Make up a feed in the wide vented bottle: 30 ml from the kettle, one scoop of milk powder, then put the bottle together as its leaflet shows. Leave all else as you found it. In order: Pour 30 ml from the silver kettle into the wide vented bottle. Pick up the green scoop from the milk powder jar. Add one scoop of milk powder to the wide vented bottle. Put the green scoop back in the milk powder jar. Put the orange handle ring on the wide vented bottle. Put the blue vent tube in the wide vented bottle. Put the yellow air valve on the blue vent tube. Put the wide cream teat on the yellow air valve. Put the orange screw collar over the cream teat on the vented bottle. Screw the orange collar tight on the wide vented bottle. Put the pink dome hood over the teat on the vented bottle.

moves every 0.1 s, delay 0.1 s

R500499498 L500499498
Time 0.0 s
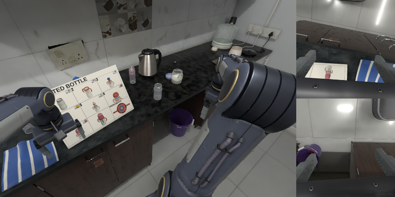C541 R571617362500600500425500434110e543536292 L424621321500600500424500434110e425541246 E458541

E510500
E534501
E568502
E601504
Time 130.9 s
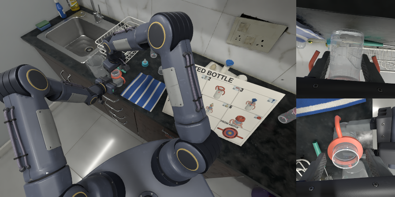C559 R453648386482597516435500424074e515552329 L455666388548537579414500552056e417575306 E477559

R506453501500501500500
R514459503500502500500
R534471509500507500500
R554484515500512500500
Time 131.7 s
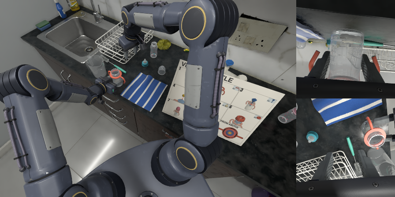C559 R485626395485597520420500440046e535541321 L455666388548537579414500552056e417575306 E477559

R568494519500514499500
R569494518500514499500
R569495515500514500500
R567496511500514500500
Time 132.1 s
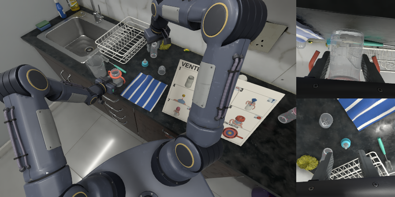C559 R514624403490597522409500458046e545541320 L455666388548538579414500552056e416575306 E477559

R570496509500514499500
R570498505500514500500
R568501501500514500500
R569502498500514500500
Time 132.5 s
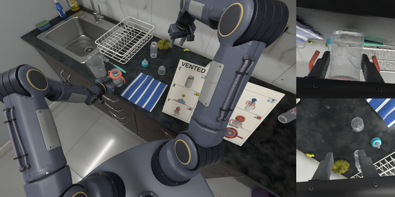C559 R544623406494597524402500478046e553541318 L455666388548538579414500552056e416575306 E477559

R570503496500513499500
R571504494501514499500
R570504492501514500500
R568504491500513500500
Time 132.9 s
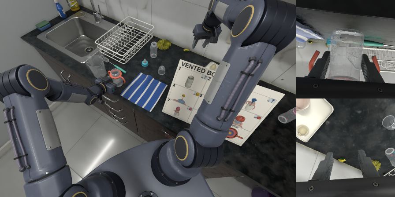C559 R574625405499597525400500498046e560543317 L455666388548538579414500552056e416575306 E477559

R570504492500513500500
R568505493500513500500
R564508492500512499500
R556512492500510499500
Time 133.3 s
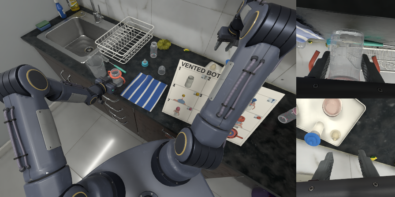C559 R600627402503597524401499515046e566547320 L455666388548538579414500552056e416575306 E477559

R542518494500506499500
R526520495
R512514497501501500500
hold
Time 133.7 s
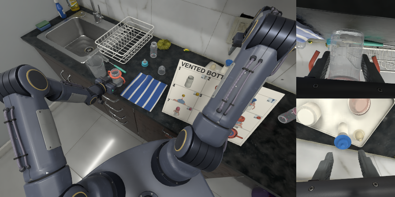C559 R619635399506597523403500524046e573555324 L454666388548538579414500552056e416575306 E477559

hold
hold
hold
hold
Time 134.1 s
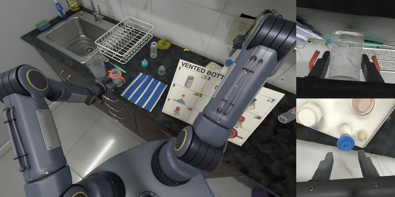C559 R620636399506597524403500525046e573554324 L454666388548538579414500552056e416575306 E477559

hold
hold
hold
R499510502
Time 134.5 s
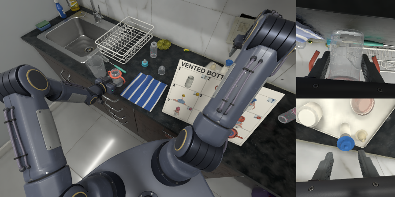C559 R619636399506597524403500525046e573554324 L454666388548538579414500552056e416575306 E477559

R499521504
R500526506
R501524506
R500518504
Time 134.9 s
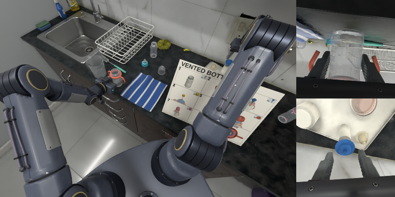C559 R620645402506597524403500525046e575560328 L454666388548538579414500552056e416575306 E477559

R500510502500500500492
R500503500
hold
hold
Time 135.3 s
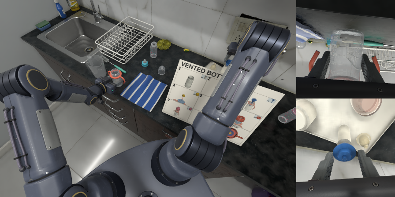C559 R620649403506597523403500525046e575561330 L454666388548538579414500552056e416575306 E477559

hold
R499499499500500499492
hold
R499499499500500500492
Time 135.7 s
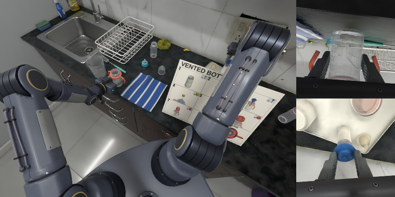C559 R620649403506597523403500525030e575561330 L454666388548538579414500552056e416575306 E477559

R500499498
R500499498500500500492
hold
R499499499500500500492
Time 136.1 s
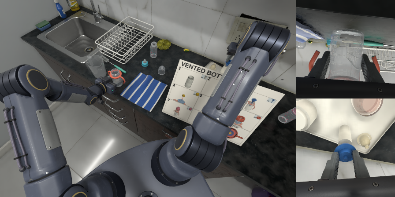C559 R620649403506597523403500525025e575561330 L454666388548538579414500552056e416575306 E477559

R499497499
R500488498
R500475498
R500463499
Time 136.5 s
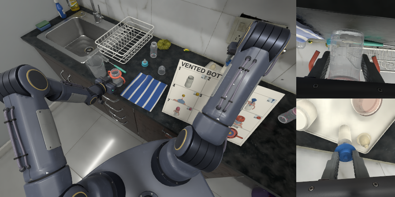C559 R620647403506597523403500525024e575561329 L454666388548538579414500552056e416575306 E477559

R498456500
R490453502500498500500
R480452503500497500500
R464457504500495500500
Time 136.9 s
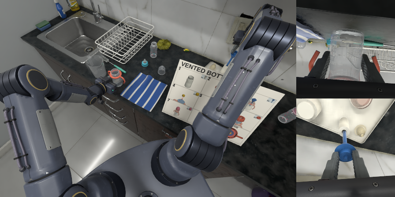C559 R617628404506597524403500523024e571554325 L454666388548537579414500552056e416575306 E477559

R450463505500493500500
R441475504500491500500
R436484503500488500500
R432490502500486500500
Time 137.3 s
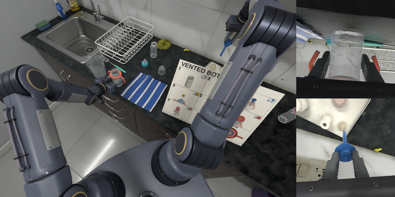C559 R596614406503597524401500512024e563545319 L455666388548537579414500552056e416575306 E477559

R432492501500486501500
R429493501500485501500
R429493500499486500500
R428494499499486500500
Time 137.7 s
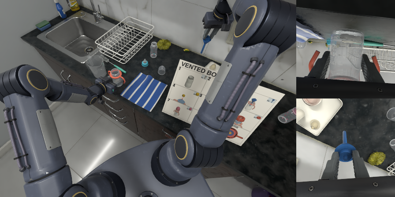C559 R567611408498597524400500491024e556541316 L455666388548537579414500552056e416575306 E477559

R429496498500486500500
R430498496500486500500
R430498493500485501500
R432500489500485501500
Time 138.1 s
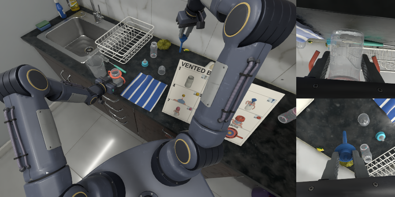C559 R537610407494597523404501470024e550540317 L455666388548537579414500552056e416575306 E477559

R432501486500485500500
R433503484500486500500
R433505482500486500500
R434506480500486501500
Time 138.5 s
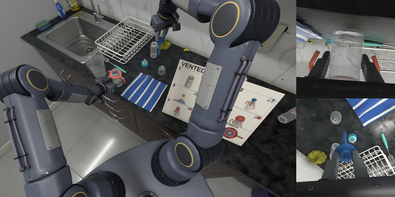C559 R508611402489597521413500450024e542539318 L455666388548537579414500552056e416575306 E477559

R433507479500485501500
R433507478500485500500
R435507478501485500500
R433507477500485501500
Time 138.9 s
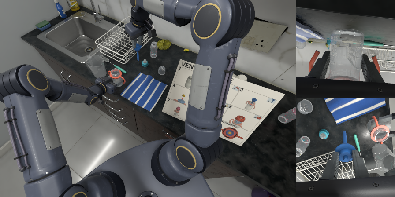C559 R479615393484597518426500433024e532541321 L455666388548537579414500552056e416575306 E477559

R437509478500486501500
R453515483500489500500
R470522488500493500500
R485528494
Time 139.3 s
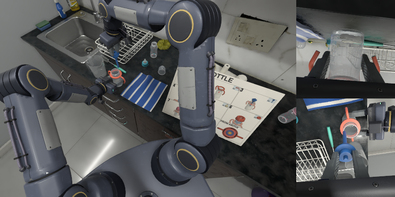C559 R457619386482597515439500421024e523544323 L455666388548537579414500552056e417575306 E477559

R496532497
R501533499
R501532499
R500525499
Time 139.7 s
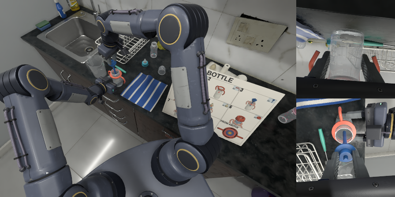C559 R453634385481597514441500420024e518549327 L455666388548537579414500552056e417575306 E477559

R500516499
R501507499
R501501499
R500499499501499500500
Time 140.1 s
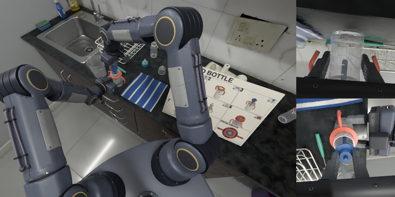C559 R453641385481597514441500420024e517550328 L455666388548537579414500552056e417575306 E477559

R500499499
R500499499500500500500
hold
R501500499
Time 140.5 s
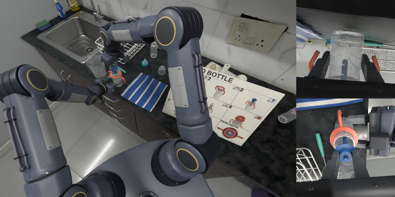C559 R453641385481597514441500419024e517550328 L455666388548537579414500552056e417575306 E477559

R501503500
R502507502
R502513501
R501517500
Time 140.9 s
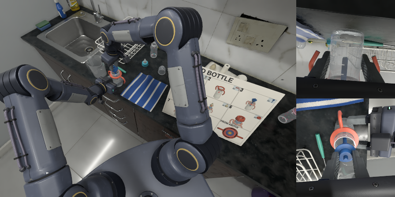C559 R454643386481597514441500419024e517551330 L455666388548537579414500552056e417575306 E477559

R500515499
R500509499
R501505499
R501505499
